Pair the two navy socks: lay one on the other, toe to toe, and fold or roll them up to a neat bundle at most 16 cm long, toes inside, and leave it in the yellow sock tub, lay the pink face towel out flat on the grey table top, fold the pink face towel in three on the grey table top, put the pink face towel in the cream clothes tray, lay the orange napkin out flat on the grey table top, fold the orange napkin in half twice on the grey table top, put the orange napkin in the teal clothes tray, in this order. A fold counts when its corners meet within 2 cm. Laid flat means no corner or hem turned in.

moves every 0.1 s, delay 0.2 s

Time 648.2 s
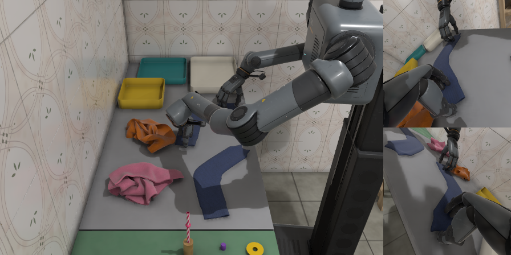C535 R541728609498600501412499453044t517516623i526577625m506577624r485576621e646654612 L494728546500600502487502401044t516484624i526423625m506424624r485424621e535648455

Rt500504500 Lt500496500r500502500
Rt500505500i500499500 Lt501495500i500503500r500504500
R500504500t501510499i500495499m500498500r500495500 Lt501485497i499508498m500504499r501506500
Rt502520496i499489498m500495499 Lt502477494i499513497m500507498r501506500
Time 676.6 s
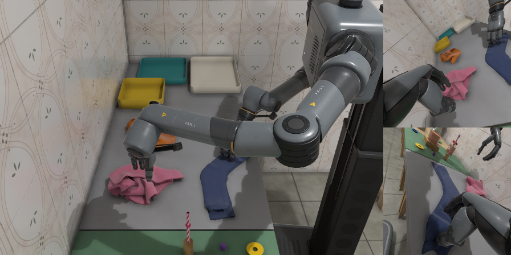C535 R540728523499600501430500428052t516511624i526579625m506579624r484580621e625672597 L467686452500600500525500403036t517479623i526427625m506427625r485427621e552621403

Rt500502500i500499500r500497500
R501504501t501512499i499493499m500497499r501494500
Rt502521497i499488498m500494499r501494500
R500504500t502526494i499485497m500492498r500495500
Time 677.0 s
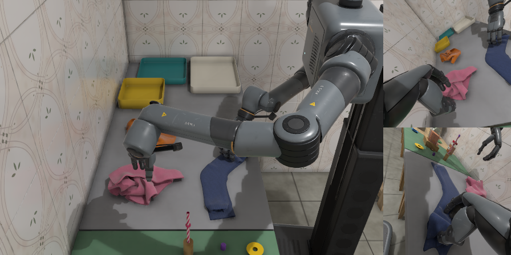C535 R540728522499600501430500428040t517518623i526574624m506575624r485573621e625672596 L467686452500600500525500403036t517479623i526427625m506427625r485427621e552621403

R498503499t502525493i499484497m500490499r500495500
R497503497t502517494i499487497m500490498r501493500
R497503496t501509497i499491498m500492499r501493500
R497503497t500504500i499494499m500495500r501493500
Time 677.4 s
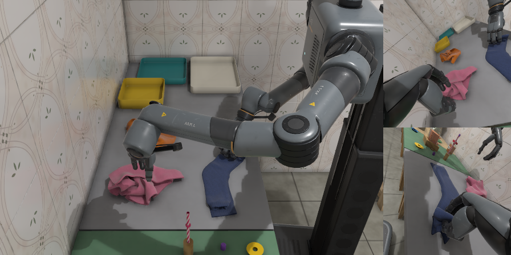C535 R539728522500600501430500428006t518541618i525561622m506565622r486567621e624672596 L467686452500600500525500403036t517479623i526427625m506427625r485427621e552621403

Rt500500501i500496500m500497501r500495500
Rt500497502i500498501m500499501r500496500
R500503500t499496502i500499501m500499501r500496500
Rt499495502i500501501
Rm500500501r500497500
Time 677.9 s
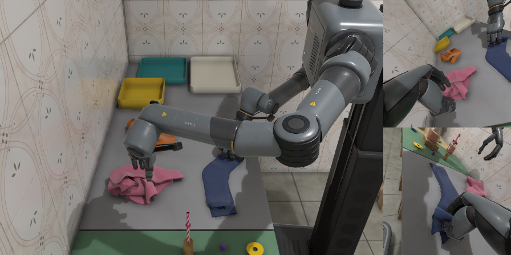C535 R538728520500600501430500428007t518536621i525558623m506560623r486559621e623673595 L467686452500600500525500403036t517479623i526427625m506427625r485427621e552621403

R500504500t500501500i500499500m500499501
R499504499t501511497i500494499m500496500
R498504498t502521492i499489496m500494498
R497504498t503523491i499488496m500493498r500498500
R497503498t503523491
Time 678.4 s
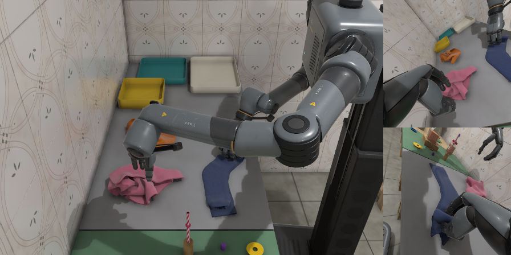C535 R538728520500600501430500428004t517536622i524556623m506558623r487556621e622673594 L467686452500600500525500403036t517479623i526427625m506427625r485427621e552621403

Rm500494498r500498500
R500504499t503524490i499487495m500493498r500498500
Ri499486495r500498500
Rm500492497r500498500
Rt503525489i499485494m500492497r500498500
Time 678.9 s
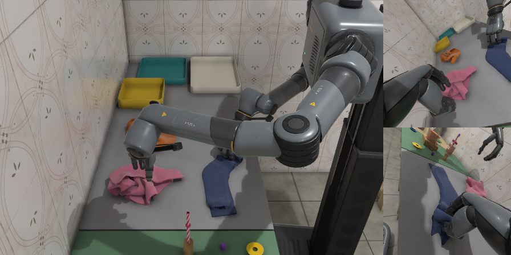C535 R537728519499600501430500428003t517536622i524555624m506556624r487552621e621674594 L467686452500600500525500403036t517479623i526427625m506427625r485427621e552621403

hold
Rm500492497r500498500
Rt503526489
R499500500500500500500i499485494m500491497
R499499499500499500500
R498497498501498499500
R497493496501498499500t503527488i499484493m500491496r500499499
R496488494500497500500
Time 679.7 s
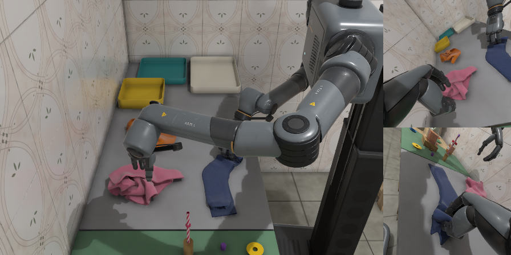C535 R536727519500600501431500428003t518536622i524555624m506556624r487551621e620674594 L467686452500600500525500403036t517479623i526427625m506427625r485427621e552621403

R495487493500496500500
R494488493500495500500
R493489493500494499500i499483493
R493489492500493499500
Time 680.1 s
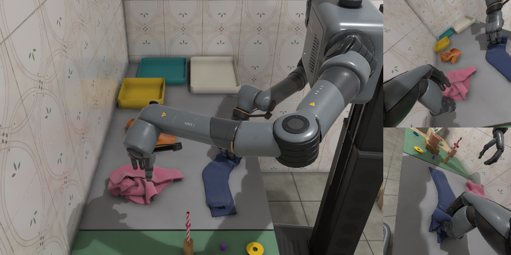C535 R535723516500600501434501425003t518536622i524556624m506556625r487550621e616674594 L467686452500600500525500403036t517479623i526427625m506427625r485427621e552621403

R493489491500493500500
R493490491500493500500m500490496r500499500
R492491490500493500500
R492493490500493500500
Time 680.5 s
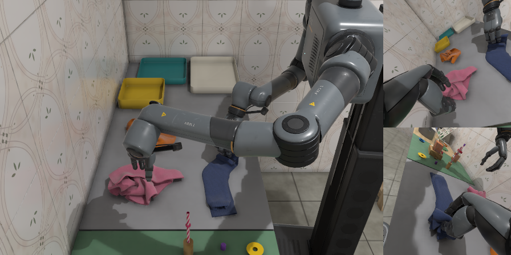C535 R532718513500600502442501418003t518536623i524555624m506556625r487550621e608674594 L467686452500600500525500403036t517479623i526427625m506427625r485427621e552621403

R493494492500494500500t503528488
R495496495
R498498498
R500499499500499500500i499482492m500490495r500499500
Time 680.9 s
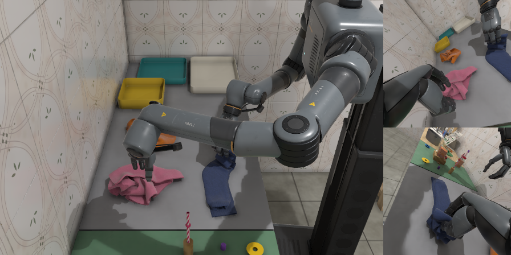C535 R528715509500600502450502413003t518536623i524555625m506555625r487549621e601674593 L467686452500600500525500403036t517479623i526427625m506427625r485427621e552621403

hold
hold
hold
R499498498501498499500
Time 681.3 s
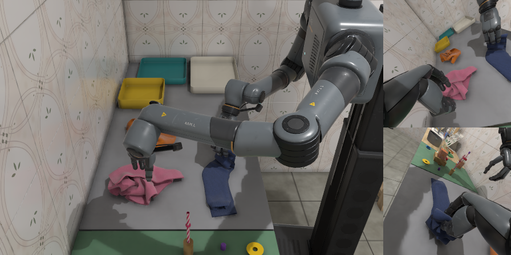C535 R528715509500600502451502413003t518536623i524556625m506555625r487549621e600674593 L467686452500600500525500403036t517479623i526427625m506427625r485427621e552621403

R497496495503496499500
R495495491505493498500
R493495488506490497500
R493496485507489496500
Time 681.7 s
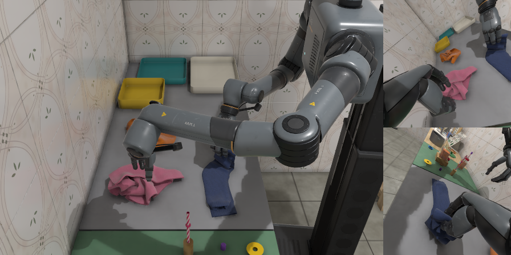C535 R527714507502600506456506410003t518536623i524555625m506555625r487548621e595674592 L467686452500600500525500403036t517479623i526427625m506427625r485427621e552621403

R494498484507489497500
R495501484508490497500
R496503485509492497500
R497505484509493498500t502529487
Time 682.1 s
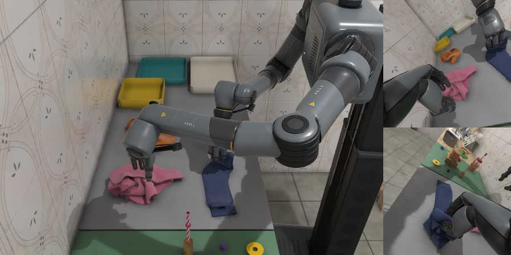C535 R524713500505598519473520406003t518536623i524555625m506555625r487548621e582672585 L467686452500600500525500403036t517479623i526427625m506427625r485427621e552621403

R497507484509493498500e474490483
R497508485509493498500e471487486
R497508487508494498500
R497510488507495498500
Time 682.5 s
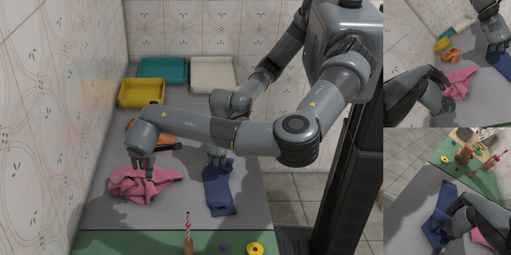C535 R523716494505595532482532407003t518536623i524555625m506555625r487548621e570668577 L467686452500600500525500403036t517479623i526427625m506427625r485427621e552621403

R498512489507496499500
R499512490507497500500
R499512491506497499500
R500510493505497499500
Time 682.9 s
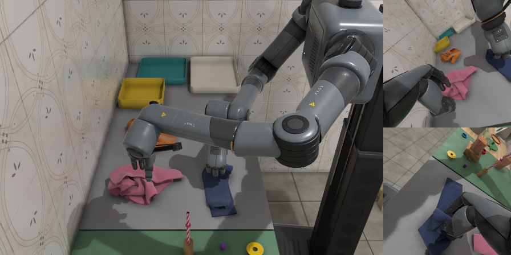C535 R522721490505590543488543410003t518536623i524555625m506555625r487548621e565665569 L467686452500600500525500403036t517479623i526427625m506427625r485427621e552621403

R500508496503498500500
R500504498
hold
R500500500500500500500
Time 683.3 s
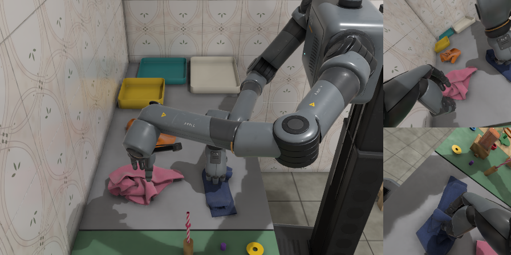C535 R522724488504588547491547412003t518536623i524555625m506555625r487548621e563663564 L467686452500600500525500403036t517479623i526427625m506427625r485427621e552621403

hold
hold
hold
hold
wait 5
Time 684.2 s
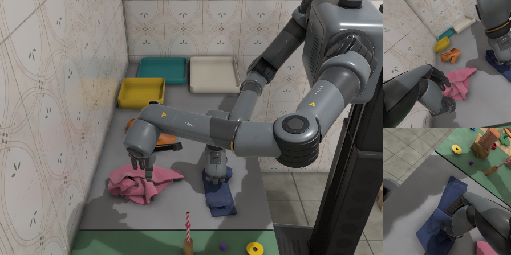C535 R522724488504588547491547412003t518536623i524555625m506555625r487548621e563663564 L467686452500600500525500403036t517479623i526427625m506427625r485427621e552621403

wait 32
R499500498501499500500
R498501497
R497501496502499500500
R497501496502499500500
R498501495502499500500e494493493
R498502496
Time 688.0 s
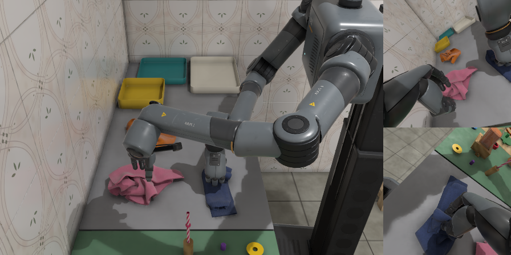C535 R521725486503587549492549413002t518536623i524555625m506555625r487548621e562662561 L467686452500600500525500403036t517479623i526427625m506427625r485427621e552621403

hold
hold
R500499500
hold
